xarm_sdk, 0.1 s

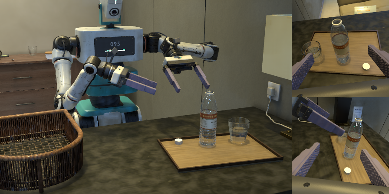R 549 39 221, 39 85 -35, 91 -41 0, 96. L 580 200 216, 83 5 -56, 7 -100 0, 128. Camera 1841 -484 565, -90 34 -26, 36 93 0
right.set_servo_cartesian([549.0, 38.7, 220.8, -179.9, -69.8, 65.5])
right.set_gripper_position(640)
left.set_servo_cartesian([579.9, 200.2, 216.3, -180.0, -56.2, 3.8])
left.set_gripper_position(850)

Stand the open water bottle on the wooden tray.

right.set_servo_cartesian([549.1, 38.7, 220.8, -179.9, -69.7, 65.5])
left.set_servo_cartesian([578.0, 199.5, 218.4, -179.9, -56.1, 3.8])
